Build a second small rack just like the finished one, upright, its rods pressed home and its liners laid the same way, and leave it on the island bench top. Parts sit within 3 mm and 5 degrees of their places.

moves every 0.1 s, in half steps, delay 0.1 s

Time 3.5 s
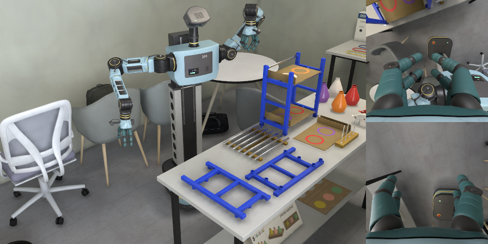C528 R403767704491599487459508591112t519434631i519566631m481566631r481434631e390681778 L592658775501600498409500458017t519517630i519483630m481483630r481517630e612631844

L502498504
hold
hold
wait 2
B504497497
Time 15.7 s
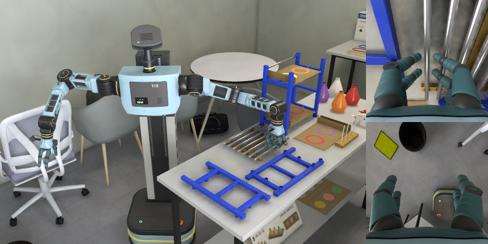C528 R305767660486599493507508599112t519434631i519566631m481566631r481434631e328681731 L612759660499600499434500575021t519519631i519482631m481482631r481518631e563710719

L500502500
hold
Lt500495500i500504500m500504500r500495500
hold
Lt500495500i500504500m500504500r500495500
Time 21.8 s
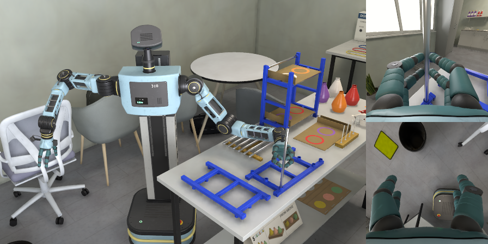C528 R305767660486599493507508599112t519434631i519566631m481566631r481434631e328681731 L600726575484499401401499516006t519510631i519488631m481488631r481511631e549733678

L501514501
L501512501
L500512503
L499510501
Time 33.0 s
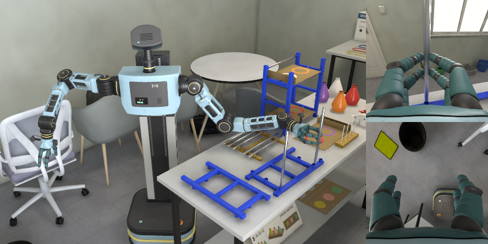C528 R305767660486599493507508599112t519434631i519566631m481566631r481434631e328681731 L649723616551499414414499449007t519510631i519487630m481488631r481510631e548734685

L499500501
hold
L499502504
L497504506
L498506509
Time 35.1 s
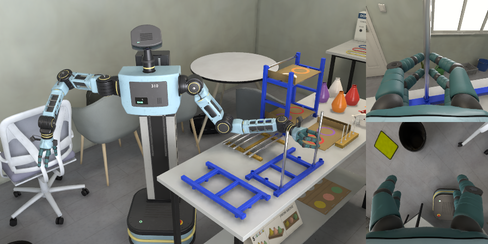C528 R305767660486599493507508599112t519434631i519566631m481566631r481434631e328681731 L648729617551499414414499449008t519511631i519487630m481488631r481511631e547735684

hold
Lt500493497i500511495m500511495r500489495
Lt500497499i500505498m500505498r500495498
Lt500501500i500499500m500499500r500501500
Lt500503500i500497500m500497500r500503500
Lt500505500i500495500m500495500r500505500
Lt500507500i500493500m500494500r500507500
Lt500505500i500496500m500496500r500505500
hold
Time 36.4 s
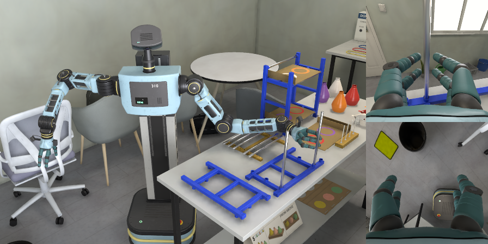C528 R305767660486599493507508599112t519434631i519566631m481566631r481434631e328681731 L648729618551499414414499449022t519519631i519481631m481481631r481519631e547736685

L459488549514508499500
L447484547527518497500
L438484539541528497500
L435484527552534496500
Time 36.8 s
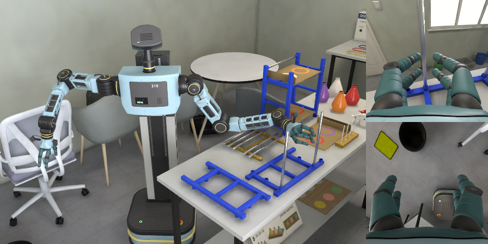C528 R305767660486599493507508599112t519434631i519566631m481566631r481434631e328681731 L641727624546506412411504454022t519519631i519481631m481481631r481519631e544738692

L433484520556538497500
L434484516559538497500
L433486515561540498500
L432490525561540498500
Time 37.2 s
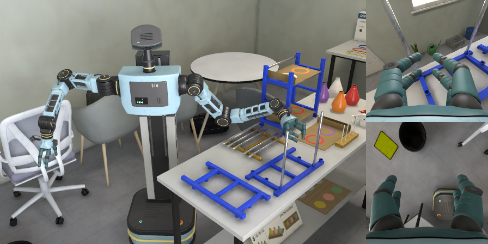C528 R305767660486599493507508599112t519434631i519566631m481566631r481434631e328681731 L630725628529533410405518475022t519519631i519481631m481481631r481519631e548734703

L427496539559540497500
L424508566556540494500
L420520592555540493500
L417532613555540493500
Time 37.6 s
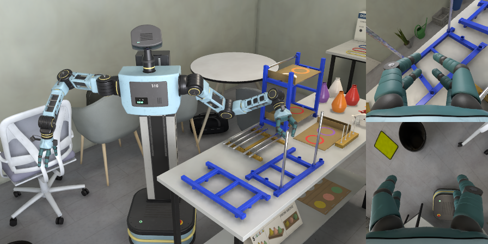C528 R305767660486599493507508599112t519434631i519566631m481566631r481434631e328681731 L617726637511563423403525506022t519519631i519481631m481481631r481519631e552726714

L417536625553538492500
L416538629553538492500
L416538632553538492500
L415538633553540492500
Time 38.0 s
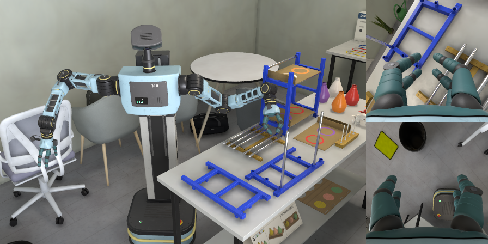C528 R305767660486599493507508599112t519434631i519566631m481566631r481434631e328681731 L605731655503580440408525529022t519519631i519481631m481481631r481519631e549724724

L415540633555540493500
L413540632555538493500e438464581
L412540631555538493500
L413542629552538493500
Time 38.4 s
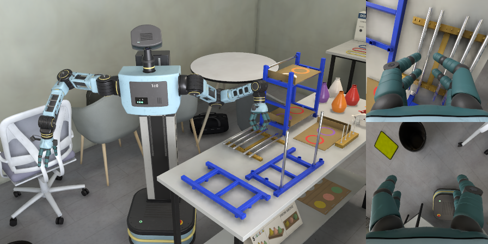C528 R305767660486599493507508599112t519434631i519566631m481566631r481434631e328681731 L589739679499595469419517556022t519519631i519481631m481481631r481519631e536719740

L416542626552538493500
L430536607544532494500
L448526582535524497500
L469516550
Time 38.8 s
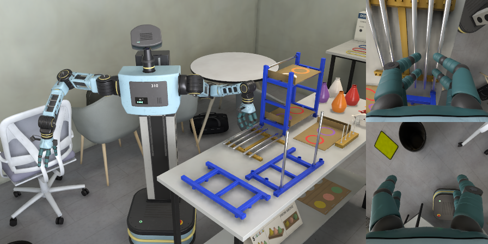C528 R305767660486599493507508599112t519434631i519566631m481566631r481434631e328681731 L577745697500600493431505572022t519519631i519481631m481481631r481519631e523713749

L484510526513508501500
L495504509
hold
hold
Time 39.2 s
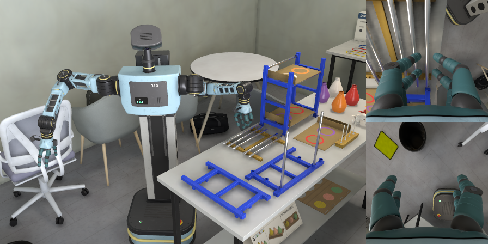C528 R305767660486599493507508599112t519434631i519566631m481566631r481434631e328681731 L575746701500600499434501575022t519519631i519481631m481481631r481519631e521712751

L503510500
L503520500
L503538503499500501500
L503552503500502503500
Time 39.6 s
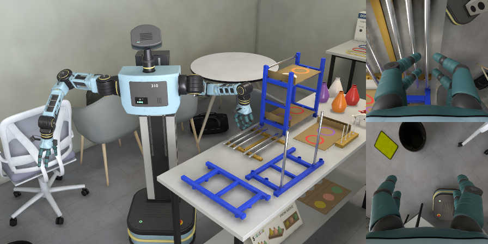C528 R305767660486599493507508599112t519434631i519566631m481566631r481434631e328681731 L576749701499600499434501575022t519519631i519481631m481481631r481519631e520712751

L503556503
L501554501e482524490
L501542501e482530484
L500530500e485532484
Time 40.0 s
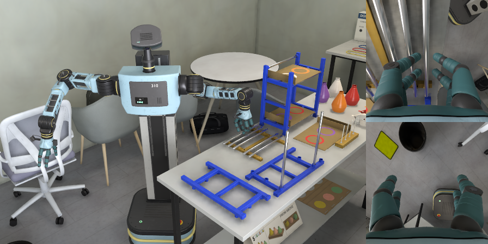C528 R305767660486599493507508599112t519434631i519566631m481566631r481434631e328681731 L576757702498600499434500575022t519519631i519481631m481481631r481519631e518716749

L501516499
hold
hold
hold
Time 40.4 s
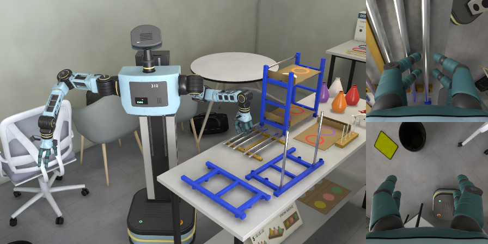C528 R305767660486599493507508599112t519434631i519566631m481566631r481434631e328681731 L576759701499600499434500575022t519519631i519481631m481481631r481519631e517718748

Lt500495500i500506500m500504500r500495500
hold
Lt500495500i500506500m500504500r500495500
Lt500495500i500506500m500504501r500495500
Lt500495500i500501499m500504500r500495500
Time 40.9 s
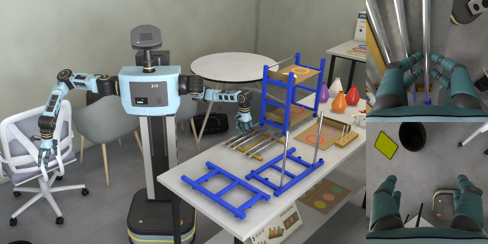C528 R305767660486599493507508599112t519434631i519566631m481566631r481434631e328681731 L576759701499600499434500575011t519514631i519486632m481485631r481514631e517718748

Lt500495500i500501499m500505500r500495500
Lt500499500i500503499m500501500r500499500
Lt500496498i500510497m500507497r500494497
Lt500492496i500516494m500513494r500489494
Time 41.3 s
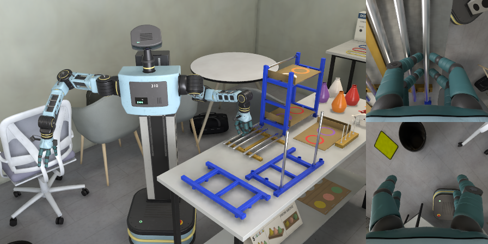C528 R305767660486599493507508599112t519434631i519566631m481566631r481434631e328681731 L576759701499600499434500575009t519511632i519486632m481486632r481512632e517718748

Lt500490495i500518493m500516493r500485493
hold
Lm500514494
hold
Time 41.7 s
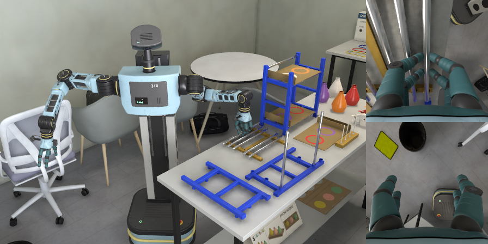C528 R305767660486599493507508599112t519434631i519566631m481566631r481434631e328681731 L576759701499600499434500575007t519510631i519488632m481488631r481511631e517718748

L500494500
L500480500
L505460494496498499500
L518436484490494499500
L536424466476488500500
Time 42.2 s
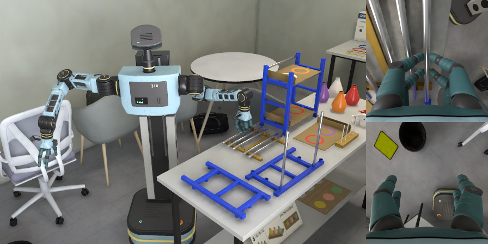C528 R305767660486599493507508599112t519434631i519566631m481566631r481434631e328681731 L576755701499600498434501575007t519511631i519488632m481488631r481511631e518718748

L559422443463480502500
L580426427450472501500
L594430417442468502500
L600430413439466502500
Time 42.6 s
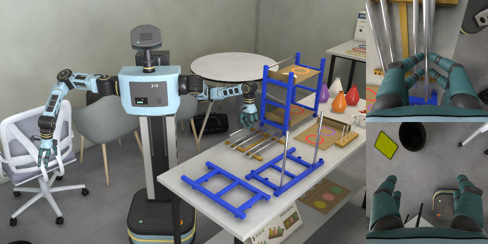C528 R305767660486599493507508599112t519434631i519566631m481566631r481434631e328681731 L584744694499598482427512568007t519511631i519488632m481488631r481511631e526719744

L602430408436466502500
L601430406436466502500
L601432406436464502500
L600436407436464502500
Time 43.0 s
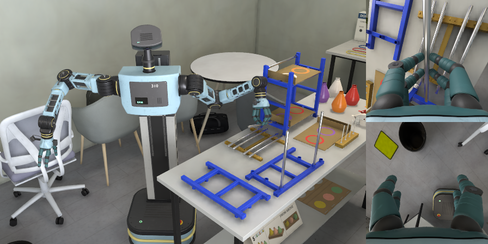C528 R305767660486599493507508599112t519434631i519566631m481566631r481434631e328681731 L600733679504587450416530546007t519511631i519488632m481488631r481511631e538724735

L600442410438462500500
L598452413439460502500
L598466416439458505500
L596480420441456509500
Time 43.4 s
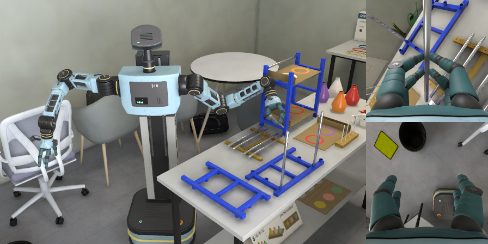C528 R305767660486599493507508599112t519434631i519566631m481566631r481434631e328681731 L616723664515566426409539516006t519511631i519488632m481488631r481511631e546727724

L597488423442456510500
L594492423442456510500
L594494423442454510500
L594496423442454510500
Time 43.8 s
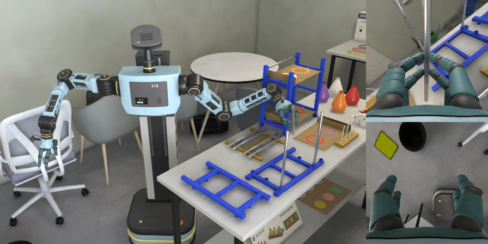C528 R305767660486599493507508599112t519434631i519566631m481566631r481434631e328681731 L632720651530541414407533483006t519511631i519488632m481488631r481511631e548731712

L595496422442454510500
L592496422445456510500
L587500425448458510500
L574508432455464508500
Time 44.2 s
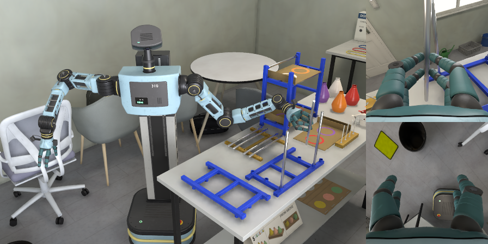C528 R305767660486599493507508599112t519434631i519566631m481566631r481434631e328681731 L647718639549517414413517454006t519511631i519488632m481488631r481511631e549734698

L561520442465470506500
L543528455476478503500
L528528466485486502500
L516520479492490500500
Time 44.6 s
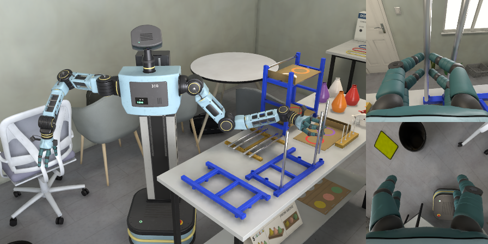C528 R305767660486599493507508599112t519434631i519566631m481566631r481434631e328681731 L658720629562501422422502438006t519510631i519488632m481488631r481511631e550733685

hold
hold
L500502500
hold
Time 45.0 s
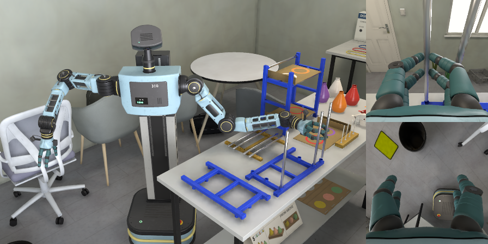C528 R305767660486599493507508599112t519434631i519566631m481566631r481434631e328681731 L660723626566498425425499434006t519510631i519488632m481488631r481511631e550733682

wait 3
L499498501
hold
L500498503
hold
hold
L499500501
L500504503499500501500
L500508503
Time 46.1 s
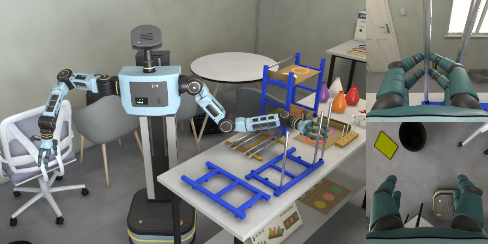C528 R305767660486599493507508599112t519434631i519566631m481566631r481434631e328681731 L660723627566498425425499434006t519510631i519488632m481488631r481511631e550733682

L500512503
L499514501
L499514501
L499514501
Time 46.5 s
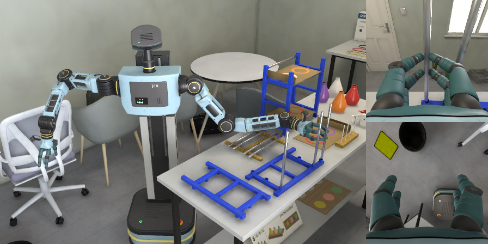C528 R305767660486599493507508599112t519434631i519566631m481566631r481434631e328681731 L660725627566498425425499434006t519510631i519488632m481488631r481511631e549733682

L500514500
L500514500
L500514500
L500512500
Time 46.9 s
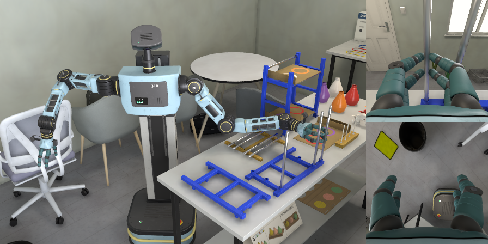C528 R305767660486599493507508599112t519434631i519566631m481566631r481434631e328681731 L660727627566498425425499434006t519510631i519488632m481488631r481511631e549734681

L500510500
L500508500
L500510500
L501512501
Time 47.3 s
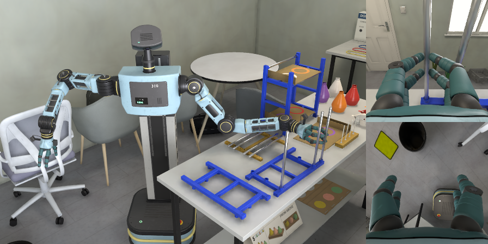C528 R305767660486599493507508599112t519434631i519566631m481566631r481434631e328681731 L660729627566498425425499434006t519510631i519488632m481488631r481511631e549734681

L501500501
hold
hold
hold
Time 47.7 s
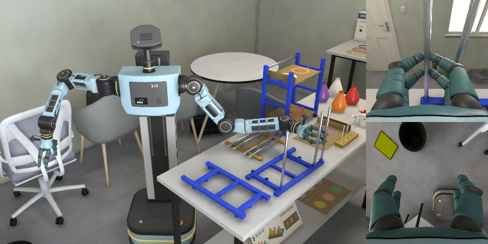C528 R305767660486599493507508599112t519434631i519566631m481566631r481434631e328681731 L660729627566498425425499434006t519511631i519488632m481488631r481511631e549734681

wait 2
Lt500492497i500515493m500512495r500488495
Lt500496499i500507497m500506498r500495498
Lt500501500i500499500m500499500r500501500
Lt500503500i500497500m500497500r500503500
Lt500504500i500496500m500496500r500504500
Lt500506500i500493500m500494500r500506500
Li500495499m500496500
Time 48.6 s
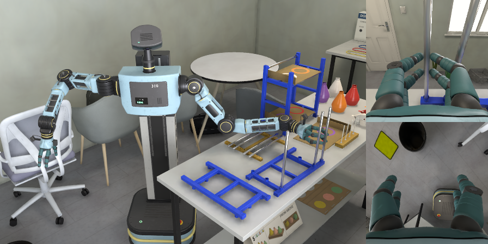C528 R305767660486599493507508599112t519434631i519566631m481566631r481434631e328681731 L660729627566498425425499434013t519514631i519485632m481485631r481514631e549733681

Li500497499
hold
L493498507
L484496518
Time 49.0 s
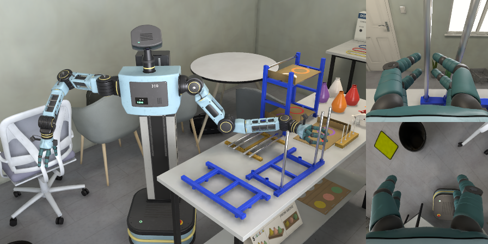C528 R305767660486599493507508599112t519434631i519566631m481566631r481434631e328681731 L660729627566498425425499434021t519518631i519481631m481482631r481518631e549733681

L468492533503504500500
L450488549511510499500
L435488554523520499500
L426488555537532498500
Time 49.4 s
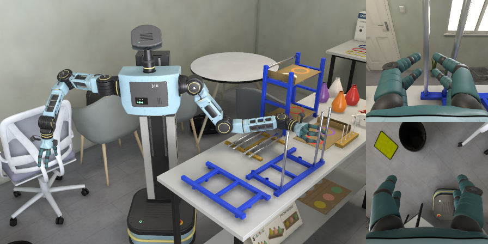C528 R305767660486599493507508599112t519434631i519566631m481566631r481434631e328681731 L656728631564500424424500436021t519518631i519481631m481482631r481518631e546736685

L423488549545540498500
L422488548551544497500
L420490544554546497500
L421490542555546499500
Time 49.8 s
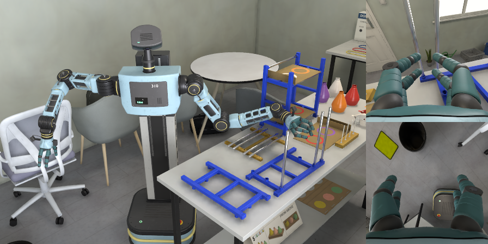C528 R305767660486599493507508599112t519434631i519566631m481566631r481434631e328681731 L642726640547520414412515455021t519518631i519481631m481481631r481518631e545737701

L423490541555548499500
L421490539555548499500
L423490538555548499500i500501500
L423490538555548499500
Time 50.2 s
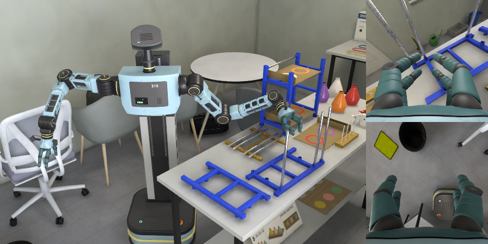C528 R305767660486599493507508599112t519434631i519566631m481566631r481434631e328681731 L631725645529543414405525481021t519518631i519481631m481481631r481518631e547732710

L423490538556548497500
L423488538556548497500
L431498537556546497500
L440512537556544497500
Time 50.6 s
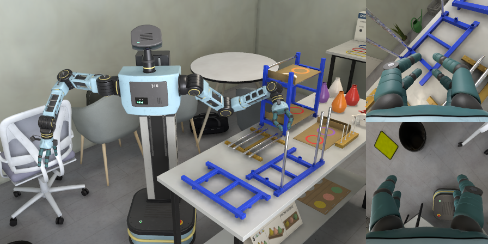C528 R305767660486599493507508599112t519434631i519566631m481566631r481434631e328681731 L618724652510567426405528513021t519518631i519482631m481481631r481518631e552725718

L457530536558544496500
L468548536559542491500
L479560535559540489500
L483566536559540489500
